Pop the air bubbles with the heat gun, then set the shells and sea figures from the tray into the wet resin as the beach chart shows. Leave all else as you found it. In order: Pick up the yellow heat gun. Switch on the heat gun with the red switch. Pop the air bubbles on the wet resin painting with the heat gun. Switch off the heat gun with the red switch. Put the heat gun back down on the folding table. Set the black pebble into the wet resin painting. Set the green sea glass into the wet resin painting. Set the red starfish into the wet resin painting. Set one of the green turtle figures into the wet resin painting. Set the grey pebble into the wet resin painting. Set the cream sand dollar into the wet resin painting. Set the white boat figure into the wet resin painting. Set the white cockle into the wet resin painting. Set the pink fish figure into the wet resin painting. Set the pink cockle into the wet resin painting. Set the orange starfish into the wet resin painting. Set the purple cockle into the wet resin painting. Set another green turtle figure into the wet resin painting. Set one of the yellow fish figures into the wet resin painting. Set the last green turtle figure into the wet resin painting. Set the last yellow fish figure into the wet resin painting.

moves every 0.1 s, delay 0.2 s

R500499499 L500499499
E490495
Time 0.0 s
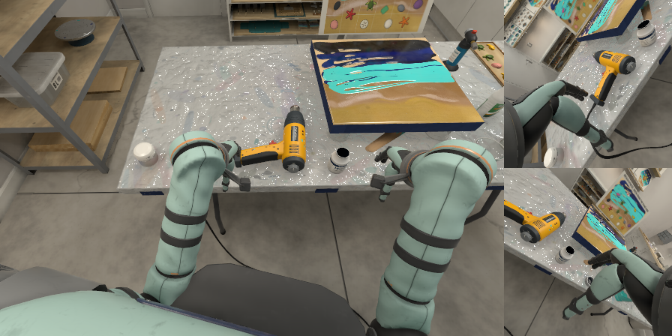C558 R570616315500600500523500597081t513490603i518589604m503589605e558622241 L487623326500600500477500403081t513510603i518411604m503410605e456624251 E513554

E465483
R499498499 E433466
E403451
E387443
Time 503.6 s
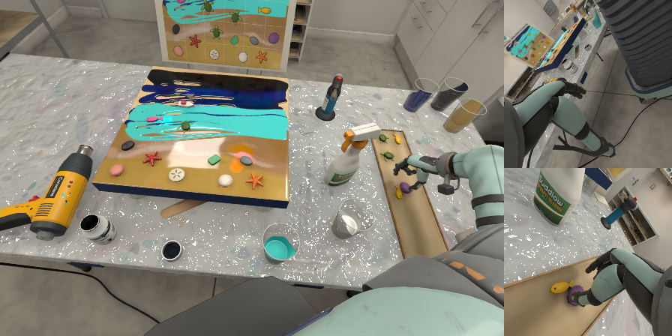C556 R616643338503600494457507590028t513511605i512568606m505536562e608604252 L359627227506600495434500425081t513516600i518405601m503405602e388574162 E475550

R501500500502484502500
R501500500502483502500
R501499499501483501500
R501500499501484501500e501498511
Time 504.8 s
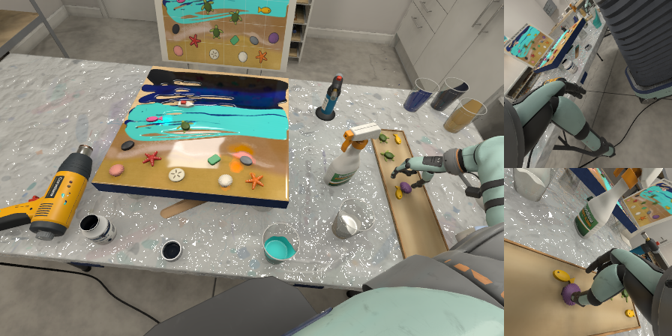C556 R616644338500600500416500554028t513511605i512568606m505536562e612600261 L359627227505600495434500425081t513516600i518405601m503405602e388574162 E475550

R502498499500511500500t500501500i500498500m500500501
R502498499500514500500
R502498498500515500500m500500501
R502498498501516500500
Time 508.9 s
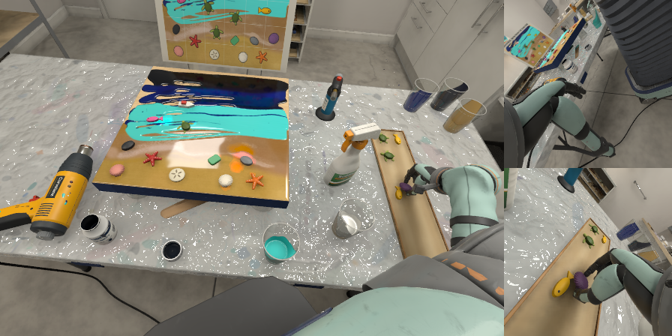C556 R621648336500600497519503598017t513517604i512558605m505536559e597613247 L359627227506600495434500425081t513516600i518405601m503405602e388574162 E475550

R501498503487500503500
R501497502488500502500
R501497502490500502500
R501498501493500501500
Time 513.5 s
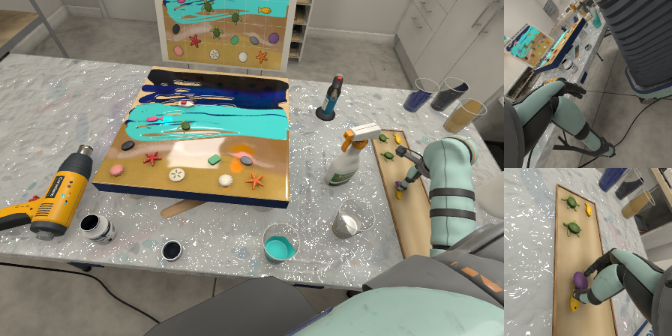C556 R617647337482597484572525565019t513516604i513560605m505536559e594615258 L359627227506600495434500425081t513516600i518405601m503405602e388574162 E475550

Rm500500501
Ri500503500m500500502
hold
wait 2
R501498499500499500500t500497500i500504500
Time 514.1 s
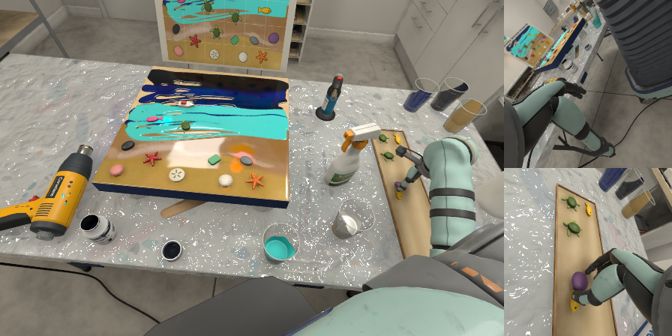C556 R617647337482597484572525565024t512513604i513565605m505536561e594615258 L359627227506600495434500425081t513516600i518405601m503405602e388574162 E475550

R500496499501498499500i500505501
R500494500501497499500i500503500m500500501
R500493500501496499500
R500493500502494498500i500499500
R500493500503492498500
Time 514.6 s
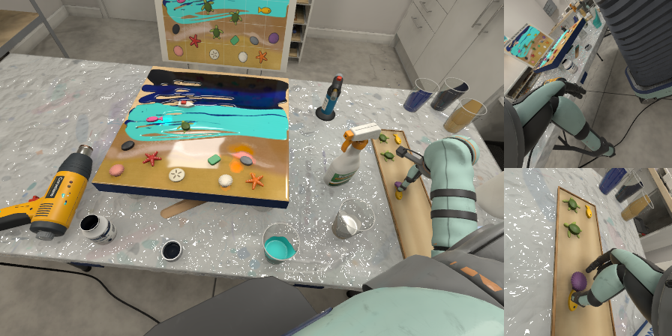C556 R617645337484597484570523568029t512511604i513569605m505536562e595614257 L359627227506600495434500425081t513516600i518405601m503405602e388574162 E475550

R500494499503488499500
R500497499503484499500
R500498500503483499500
R500498500503483499500
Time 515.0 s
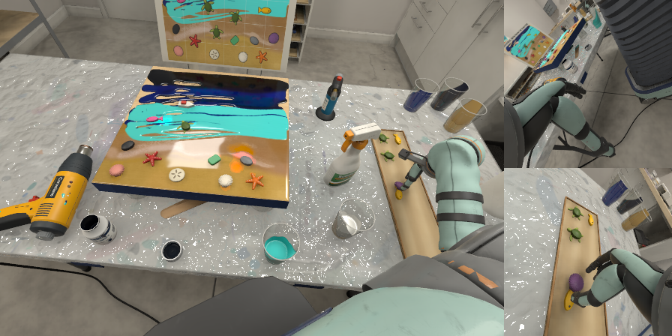C556 R617643337489598486559518579029t512511604i513568605m505536562e598612253 L359627227506600495434500425081t513516600i518405601m503405602e388574162 E475550

R500499500503483499500
R500499500503483499500
R500498500503483499500
R500498499503483500500
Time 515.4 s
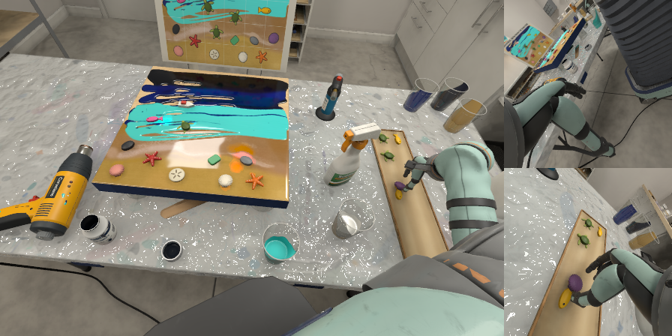C556 R617643337494599487539514591029t512511604i513568605m505536562e601610250 L359627227506600495434500425081t513516600i518405601m503405602e388574162 E475550

R500499500503483500500
R500499500503483499500
R500499499503483499500
R500499499502483500500
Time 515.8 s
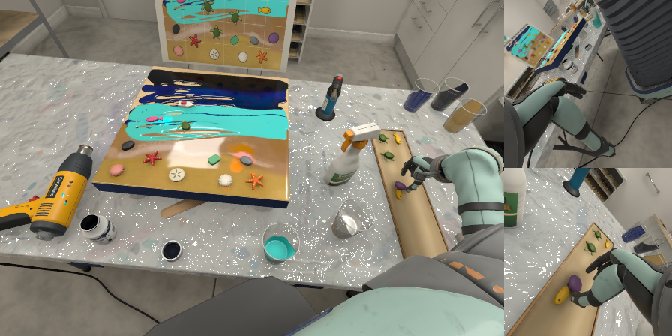C556 R617643337498600491514509599029t512511604i513568605m505536562e604607248 L359627227506600495434500425081t513516600i518405601m503405602e388574162 E475550

R500499499502483500500e505496501
R500500500501483501500
R500500500501483501500
R501500500501482501500
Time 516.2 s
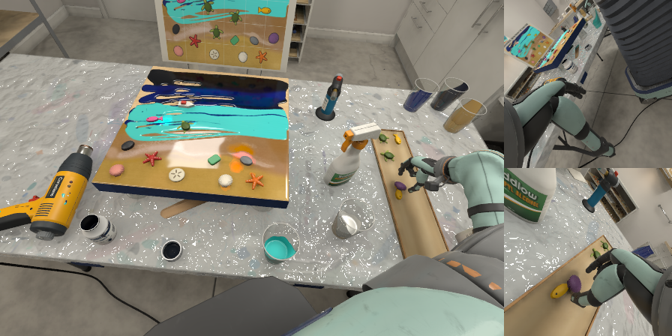C556 R617643337501600495484505599029t512511604i513568605m505536562e608604247 L359627227506600495434500425081t513516600i518405601m503405602e388574162 E475550

R501500500501482501500
R500499500501483501500
R500499500501483500500
R500500499501483500500
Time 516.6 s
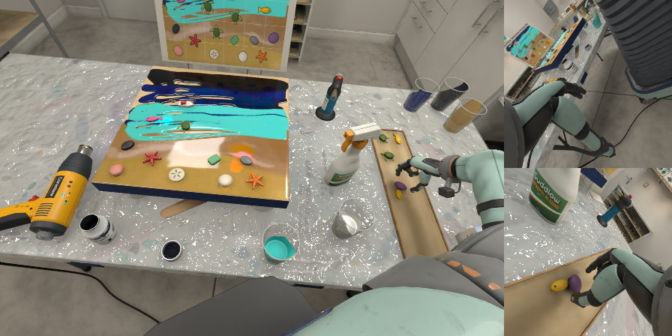C556 R617643337501600497458504591029t512511604i513568605m505536562e611601250 L359627227506600495434500425081t513516600i518405601m503405602e388574162 E475550

R501500499501483501500
R501500500501483501500e502497512
R501501500501484500500
R500501500500486500500
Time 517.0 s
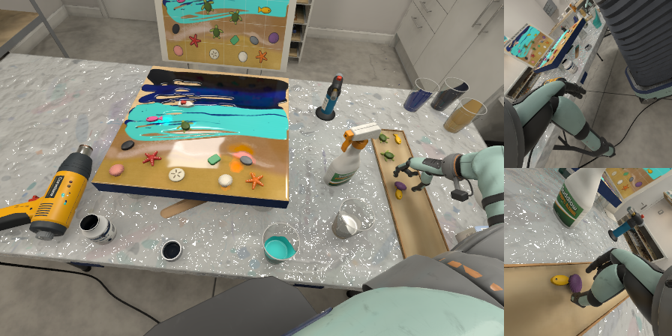C556 R617644337501600499435502576029t512511604i513568605m505536562e612600254 L359627227506600495434500425081t513516600i518405601m503405602e388574162 E475550

R501503499500491500500
R501505500
R500506500
R500506499
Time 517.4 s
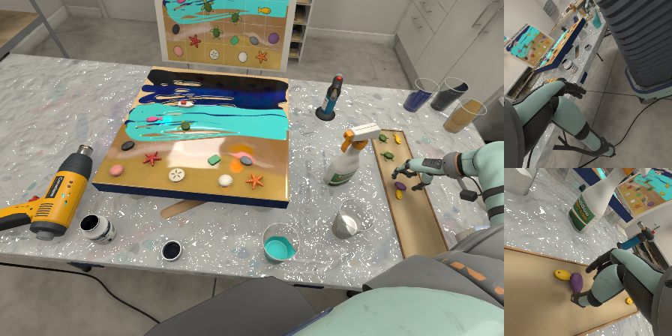C556 R617645337501600500423501564029t512511604i513568605m505536562e613599257 L359627227506600495434500425081t513516600i518405601m503405602e388574162 E475550

R500504499
R499502499
hold
hold
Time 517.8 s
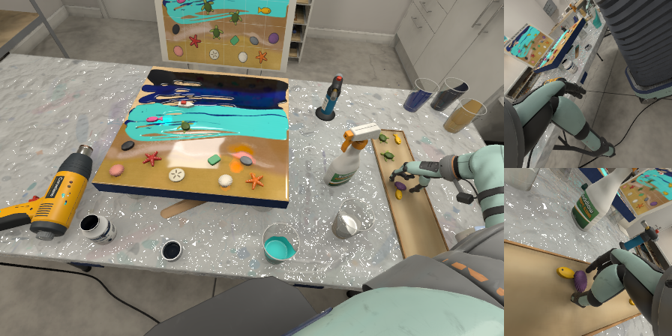C556 R617648337501600500423501564029t512511604i513568605m505536562e612600257 L359627227505600495434500425081t513516600i518405601m503405602e388574162 E475550

R501499500
hold
R500499500t500503500i500497500
R499499500t500505500i500495500
R499499500i500495500
R499499500t500504500i500495500
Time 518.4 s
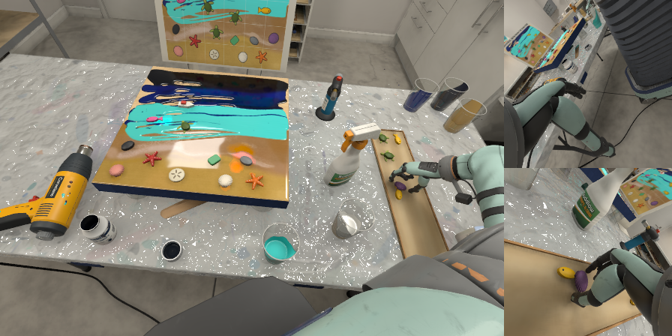C556 R617648337501600500423501564026t512513604i512566605m505536562e612600257 L359627227505600495434500425081t513516600i518405601m503405602e388574162 E475550

Rt500504500i500495500
Ri500494500
Rt500504500i500494500
Rt501502500i501497499
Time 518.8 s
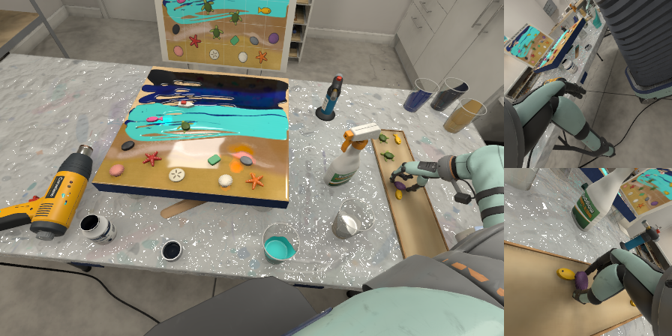C556 R616648338501600500423501564020t512516604i512561606m505536562e612600257 L359627227506600495434500425081t513516600i518405601m503405602e388574162 E475550

Rt501503500i501496499m500500498
Rt501505499i501494499m500500497
Rt500506499
R501498500m500500498
R501497500
